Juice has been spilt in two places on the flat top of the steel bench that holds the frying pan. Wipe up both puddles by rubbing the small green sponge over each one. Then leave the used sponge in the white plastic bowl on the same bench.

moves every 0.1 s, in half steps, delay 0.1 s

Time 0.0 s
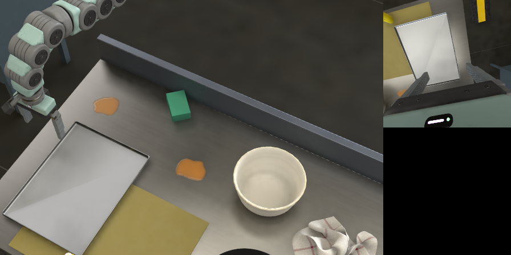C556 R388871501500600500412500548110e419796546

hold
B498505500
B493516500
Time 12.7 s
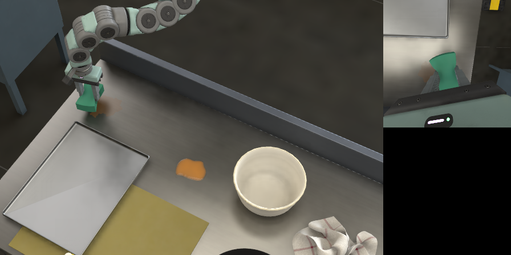C556 R407917564500600500403500524042e460841580

Re499486499
R501500501
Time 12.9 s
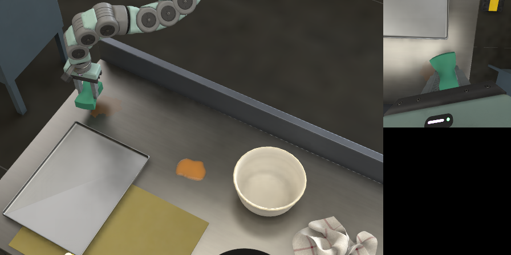C556 R407916564500600500403500524042e459839580

hold
hold
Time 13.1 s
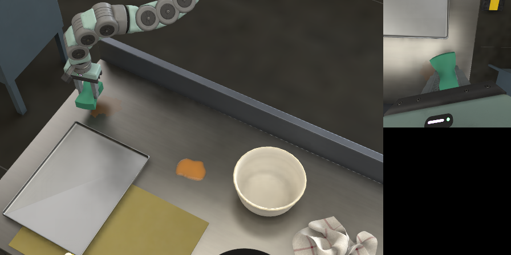C556 R407916564500600500403500524042e459839580

hold
R514500477
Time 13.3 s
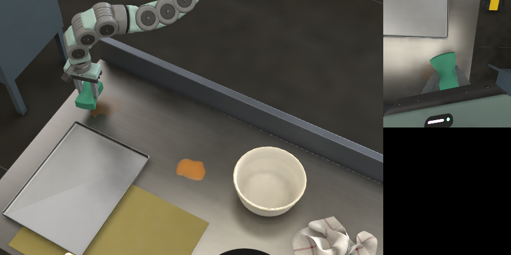C556 R407916564500600500403500524042e459839580

R530500456
R551496435
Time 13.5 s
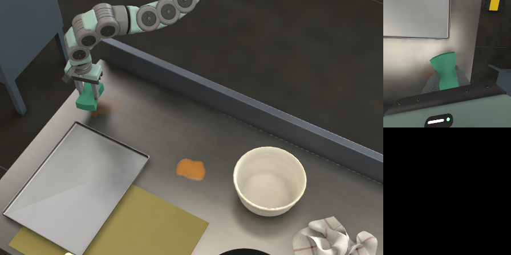C556 R410916560500600500403500524042e462839578

R562494429
R570494421
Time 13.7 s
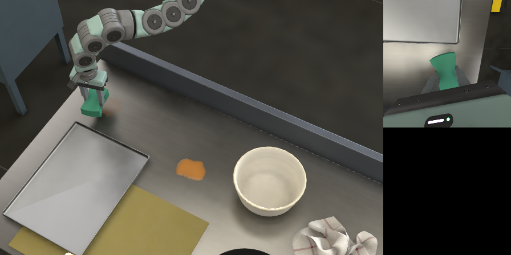C556 R416915552500600500403500524042e467838573

R570498421
R573500421
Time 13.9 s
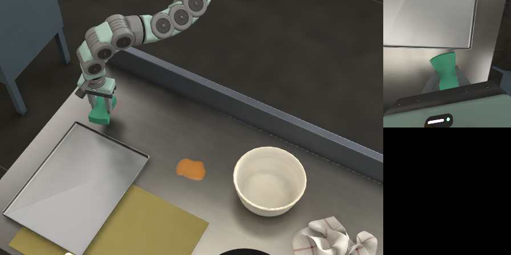C556 R424914544500600500403500524042e473838568

R576500423
R580502428
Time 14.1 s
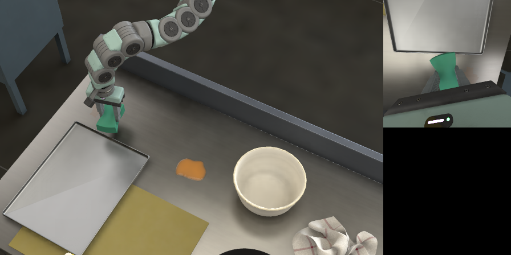C556 R432914536500600500403500524042e479837563

R585504432
R587506435
